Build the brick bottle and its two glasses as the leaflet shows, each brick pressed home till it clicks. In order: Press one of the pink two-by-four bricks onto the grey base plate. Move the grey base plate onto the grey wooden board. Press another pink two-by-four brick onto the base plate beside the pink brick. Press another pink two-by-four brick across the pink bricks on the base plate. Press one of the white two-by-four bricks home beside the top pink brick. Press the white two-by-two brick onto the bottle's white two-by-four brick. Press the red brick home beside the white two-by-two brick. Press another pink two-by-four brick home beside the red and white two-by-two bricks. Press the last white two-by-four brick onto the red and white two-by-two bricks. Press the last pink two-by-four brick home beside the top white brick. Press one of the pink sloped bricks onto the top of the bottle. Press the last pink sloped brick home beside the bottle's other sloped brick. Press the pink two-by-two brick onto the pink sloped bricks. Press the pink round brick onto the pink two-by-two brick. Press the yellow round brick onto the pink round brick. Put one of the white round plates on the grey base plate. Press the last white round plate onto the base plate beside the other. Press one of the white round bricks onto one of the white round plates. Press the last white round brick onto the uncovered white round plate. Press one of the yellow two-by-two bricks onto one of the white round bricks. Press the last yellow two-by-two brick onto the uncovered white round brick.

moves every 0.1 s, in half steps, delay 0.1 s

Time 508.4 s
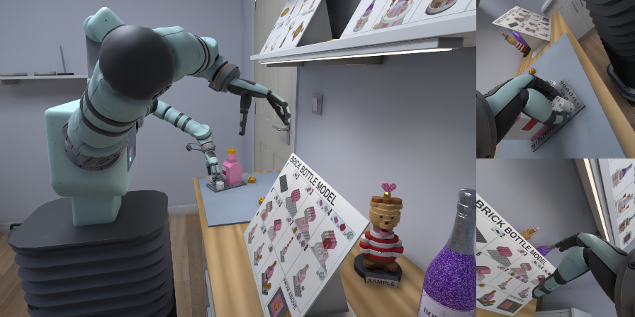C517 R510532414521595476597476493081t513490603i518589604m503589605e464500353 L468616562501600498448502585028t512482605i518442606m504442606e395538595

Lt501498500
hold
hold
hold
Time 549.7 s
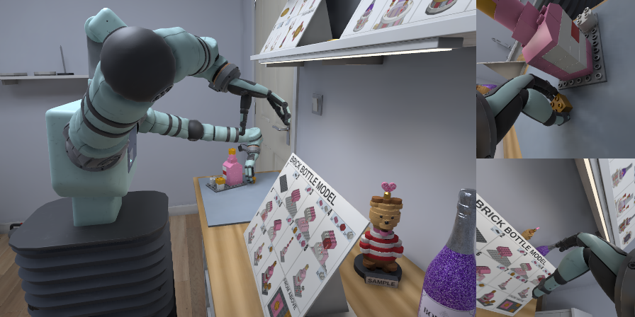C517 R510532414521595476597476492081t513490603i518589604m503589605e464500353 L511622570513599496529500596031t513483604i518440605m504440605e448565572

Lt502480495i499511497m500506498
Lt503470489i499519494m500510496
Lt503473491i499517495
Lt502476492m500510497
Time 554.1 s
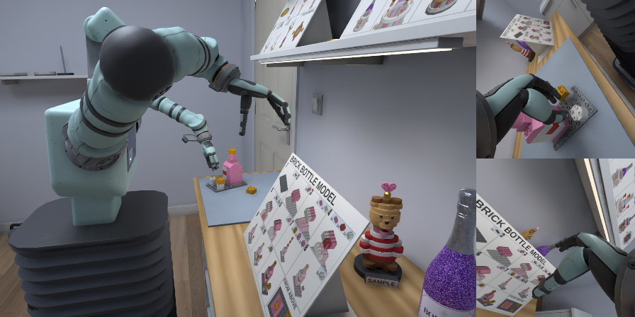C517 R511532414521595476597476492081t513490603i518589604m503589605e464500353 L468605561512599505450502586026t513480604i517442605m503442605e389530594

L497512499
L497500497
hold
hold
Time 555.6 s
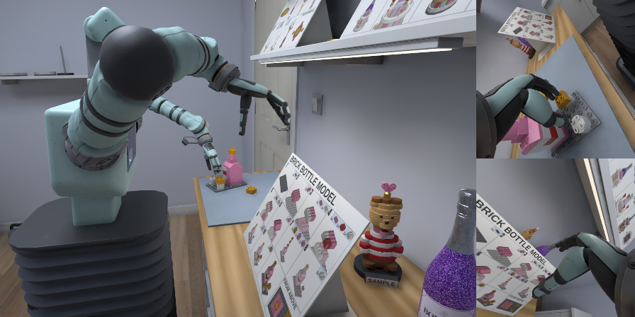C517 R510532414521595476597476492081t513490603i518589604m503589605e464500353 L470604552510599507441500581045t512489605i517432605m503432605e392532595

L511498466498466501500
L512498468498466501500
L512498468498466501500
L514498469498466501500
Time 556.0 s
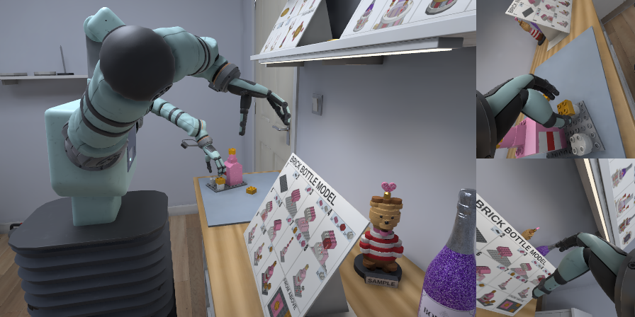C517 R510532414521595476597476493081t513490603i518589604m503589605e464500353 L473605545507599508422500563045t513490605i517432605m503432605e395538595

L515498471498466501500
L516498473498466501500
L518500474498466501500
L522500477498466501500
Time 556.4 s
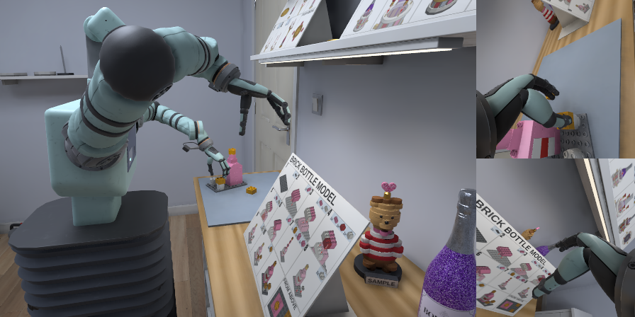C517 R510532414521595476597476492081t513490603i518589604m503589605e464500353 L477605539504600508409500541045t513490605i517432605m503432605e401550595

L524500479498466501500
L525500480497466499500
L523500481497466499500
L523500481498466501500
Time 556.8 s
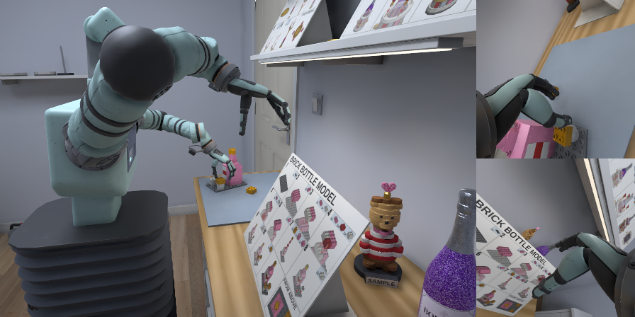C517 R511532414521595476597476492081t513490603i518589604m503589605e464500353 L482606535502600506401501516045t513490605i517432605m503432605e410560592

L524500483498468501500
L526502484499468498500
L528504488499466498500
L527504492498466501500
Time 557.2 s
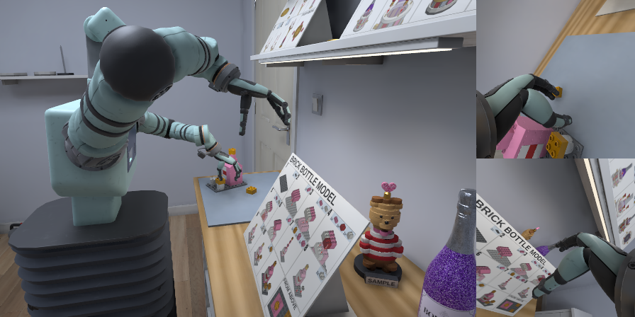C517 R510532414521595476597476492081t513490603i518589604m503589605e464500353 L488606532500600505400501494045t513490605i517432605m503432605e418567588

L528504496498466501500
L530504500497466499500
L529504502497468499500
L530502506499468498500
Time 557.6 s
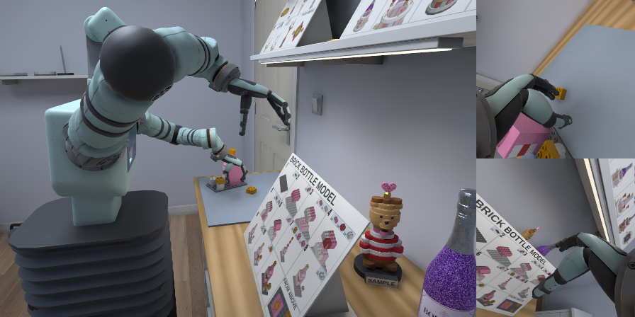C517 R511532414521595476597476492081t513490603i518589604m503589605e464500353 L495608531499600503406500465045t513490605i517432605m503432605e429573581

L529502511499466498500
L527504511499466498500
L526504512499468498500
L524504515499468498500
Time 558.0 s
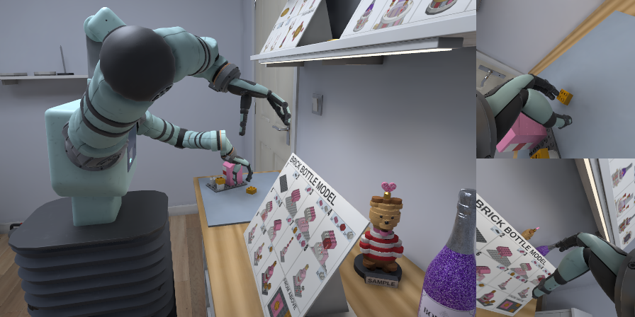C517 R511532414521595476597476492081t513490603i518589604m503589605e464500353 L502610533499600501418500443045t513490605i517432605m503432605e435575575

L525504516497466497500e526502482
L525504516499468496500
L525504516499480498500
L524502515500490500500
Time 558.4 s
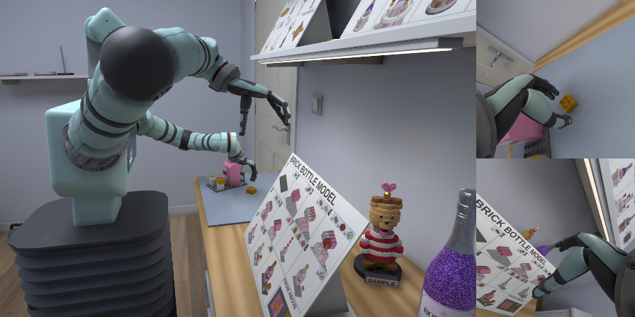C517 R511532414521595476597476492081t513490603i518589604m503589605e464500353 L508611537500600500434500425045t513490605i517432605m503432605e440576572

L514500510
hold
hold
hold
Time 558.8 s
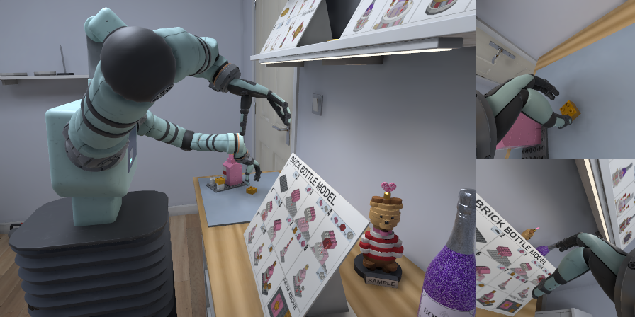C517 R511532414521595476597476492081t513490603i518589604m503589605e464500353 L511612539500600500436500423045t513490605i517432605m503432605e441576571

hold
hold
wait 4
L498508501
L496522501
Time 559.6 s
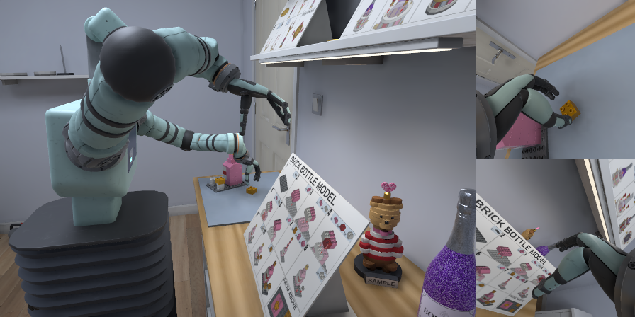C517 R510532414521595476597476492081t513490603i518589604m503589605e464500353 L511612539500600500436500423045t513490605i517432605m503432605e440576571

L495534504
L495536504499498498500
L495528504
L495518504
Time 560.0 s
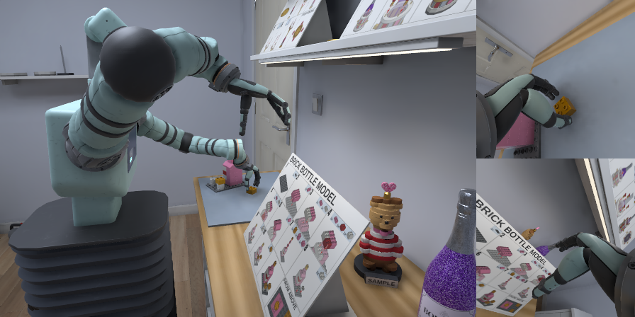C517 R511532414521595476597476492081t513490603i518589604m503589605e464500353 L511620539500600500436500423045t513490605i517432605m503432605e438579571

L498506501
L498500501
hold
hold
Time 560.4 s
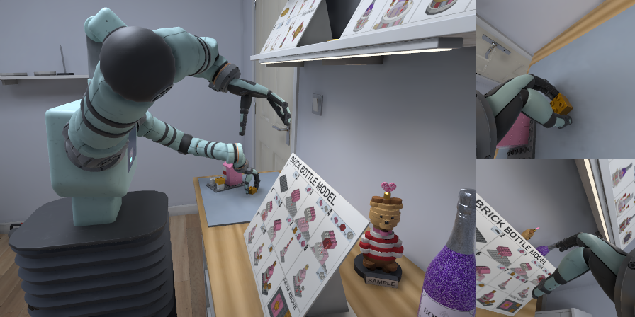C517 R511532414521595476597476492081t513490603i518589604m503589605e464500353 L510622540500600500436500423045t513490605i517432605m503432605e438579571

Lt500496500i500503500m500502500
Lt500494500i500508500m500508500
Li500505500m500510500
Lt500495500i500505500m500505500
Lt500496500i500504500m500504500
Lt500496500
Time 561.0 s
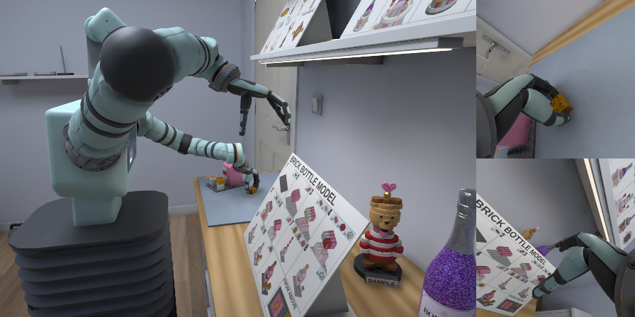C517 R511532414521595476597476492081t513490603i518589604m503589605e464500353 L510622540500600500436500423032t513484605i517439605m503440605e438579571

Lt500499500i501500500m501500500
Lt501485496i500508498m500504499
Lt503471490i500517495m500509497
Lt503469488i499520493m500511496
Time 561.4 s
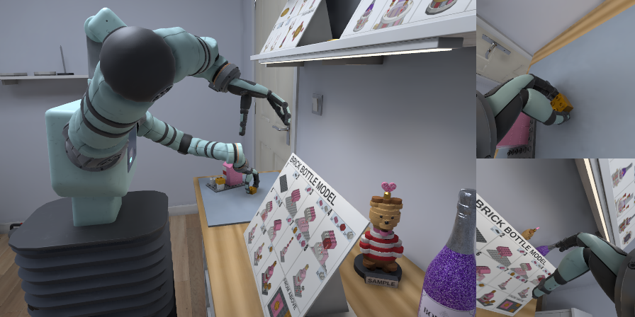C517 R511532414521595476597476492081t513490603i518589604m503589605e464500353 L510622540500600500436500423027t513481604i518441605m504441605e438579571

Lt502473490i499518494
Lt502476492i499518495
Lt502479494i500515496m500510497
Lt501483495i500513497m500508498
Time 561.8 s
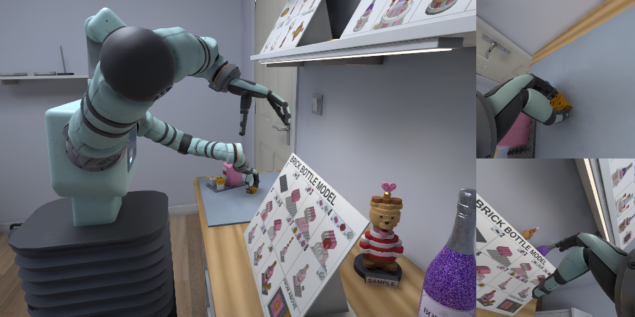C517 R511532414521595476597476492081t513490603i518589604m503589605e464500353 L510622540500600500436500423026t513480604i517441605m503441605e438579571

Lt501487497i500509498m500506499
Lt500490498i500507499m501504499
L497496499t500493499i500505499m501503499
L497492499t500494499i500504499
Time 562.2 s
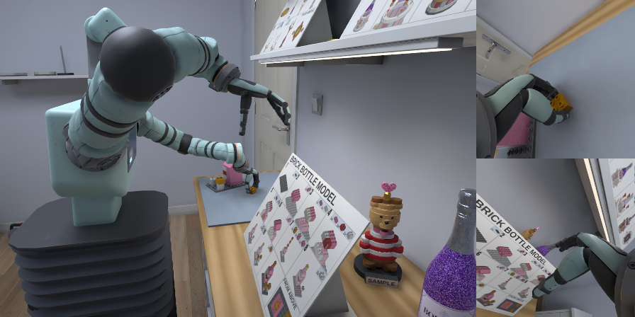C517 R511532414521595476597476492081t513490603i518589604m503589605e464500353 L510622540500600500436500423027t513481604i518442605m503441605e438579571

L498486501m500503499
L498476501t501491498i500505499
L497470499t501488498i500506499m500504499
L497478499t501487497i499507498m500505498
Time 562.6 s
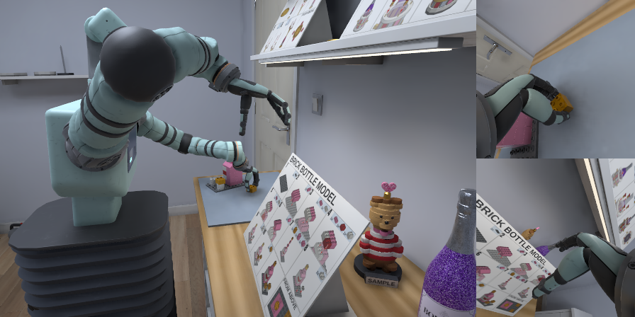C517 R511532414521595476597476492081t513490603i518589604m503589605e464500353 L510619540500600500436500423028t513482604i518442605m504442605e438578571

Lt501486497i499508498
Lt501487497
hold
Lt501486497i500508498
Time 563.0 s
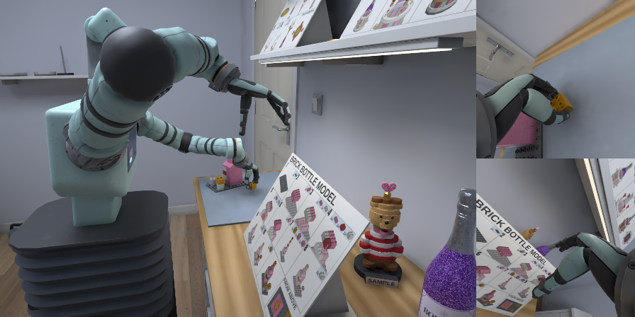C517 R511532414521595476597476492081t513490603i518589604m503589605e464500353 L510617540500600500436500423027t513481604i517442605m504442605e439578571

hold
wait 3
L494478496500504500500
L489462493500510500500
L485462493500520500500
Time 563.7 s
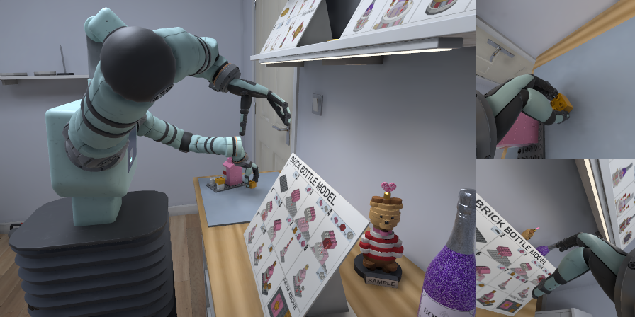C517 R511532414521595476597476492081t513490603i518589604m503589605e464500353 L509613539500600500434500425027t513481605i517442605m504442605e438577572

L482470492500528500500
L480478490500530500500
L477484489500532500500
L474486488500532500500
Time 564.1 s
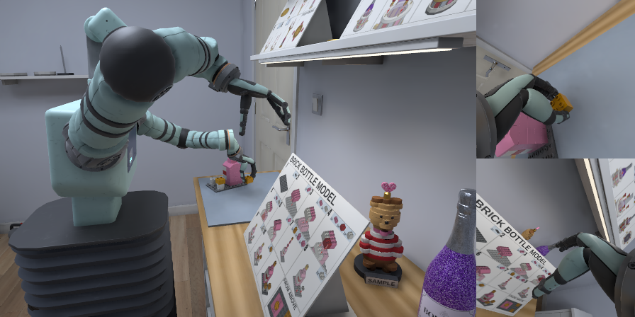C517 R510532414521595476597476492081t513490603i518589604m503589605e464500353 L505608537501600500419500442027t513481605i517442605m504442605e434574577

L474488488500532500500
L474488488500532500500
L474490486500530500500
L473492489498530501500
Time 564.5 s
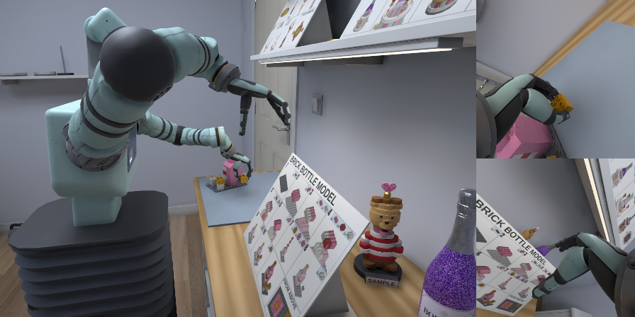C517 R510532414521595476597476492081t513490603i518589604m503589605e464500353 L500607534501600500407501463027t513481605i517442605m504442605e428572582

L473492489498532501500
L471492491500532500500
L472492493500530500500
L471494496500532500500
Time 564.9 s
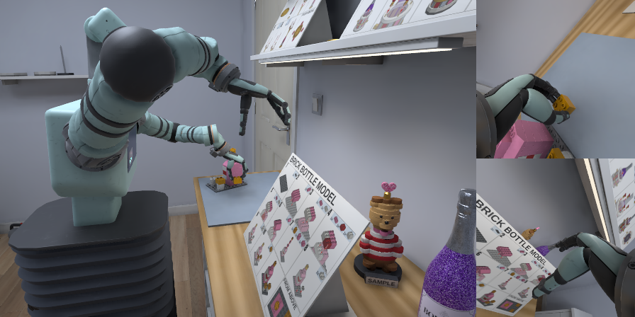C517 R510532414521595476597476492081t513490603i518589604m503589605e464500353 L494605532501600500401501486027t513481605i517442605m504442605e422569586

L471494498500532500500
L470494500500530500500
L469494503498532501500
L470494506498532501500
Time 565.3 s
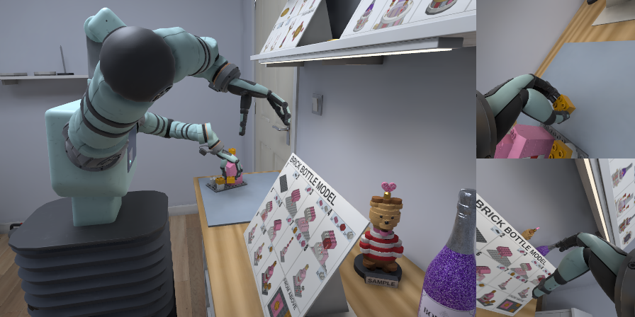C517 R511532414521595476597476492081t513490603i518589604m503589605e464500353 L488605532501600500401501511027t513481605i517442605m504442605e414564590

L472494510500530500500
L474496511500530500500
L474496511500532500500
L475494513500532500500
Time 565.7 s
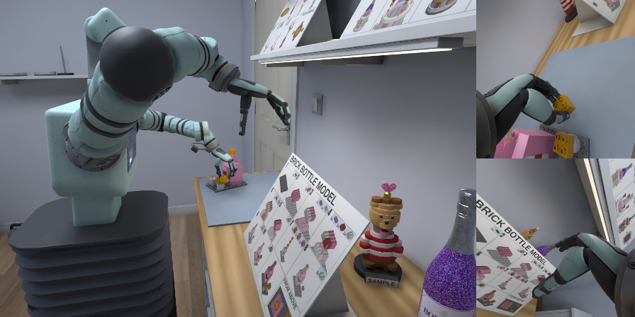C517 R510532414521595476597476492081t513490603i518589604m503589605e464500353 L482604534501600500406501534027t513481605i517442605m504442605e406556593

L476494515501532502500
L476496517501532502500
L477496519498532501500
L480496520498532501500
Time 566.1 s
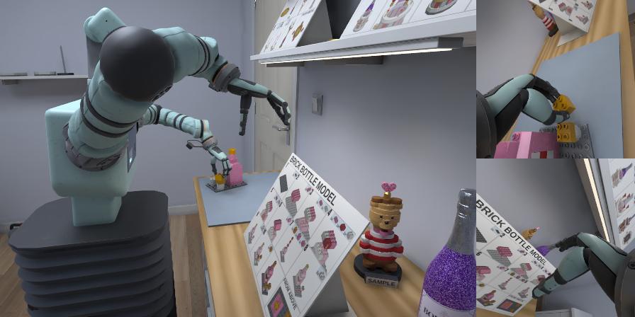C517 R510532414521595476597476492081t513490603i518589604m503589605e464500353 L477604538500600499417501556027t513481605i517442605m504442605e400547595

L480496520500532500500
L480496520502532499500
L482496521500530500500
L483498523500532500500
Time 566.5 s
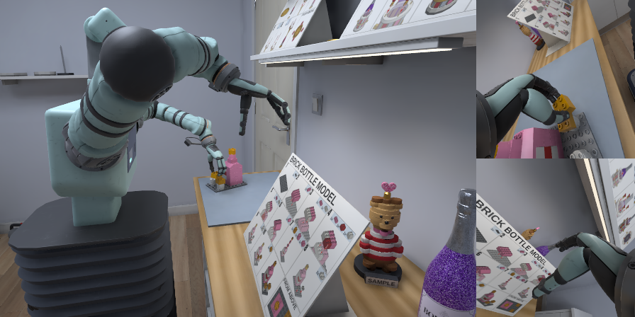C517 R510532414521595476597476493081t513490603i518589604m503589605e464500353 L473603543501600499433501574027t513481605i517442605m504442605e396542595

L484498525500532500500
L483498536500526500500
L483498547500520500500
L480508558500512500500
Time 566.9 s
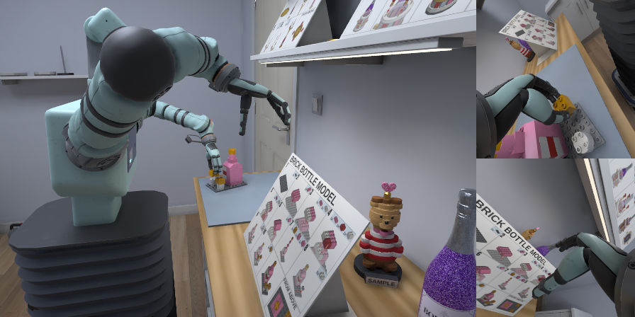C517 R511532414521595476597476493081t513490603i518589604m503589605e464500353 L470603551501600499449502586027t513481605i517442605m504442605e394540595

L483520566e485488499
L494528547
L501530521
L502518506
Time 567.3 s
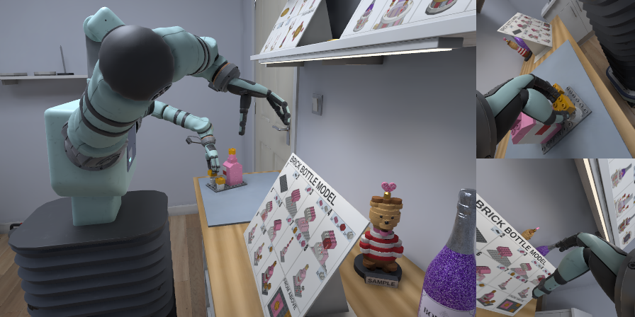C517 R510532414521595476597476493081t513490603i518589604m503589605e464500353 L468609561501600498450502587027t513481605i517442605m504442605e392541595

hold
L499498496
hold
hold
